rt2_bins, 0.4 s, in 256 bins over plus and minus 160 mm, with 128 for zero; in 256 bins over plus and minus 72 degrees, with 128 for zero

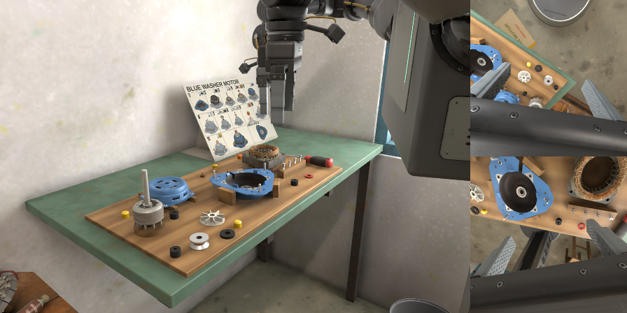R 415 -399 225, -8 23 -97, -6 -97 -23, 110. L 316 -25 303, 0 0 -100, 0 100 0, 110. Base. Camera 218 611 430, 27 -91 -32, -96 -28 -1

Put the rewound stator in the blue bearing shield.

0 139 105 140 115 121 152 0 128 128 128 128 128 128 0 128 128 128
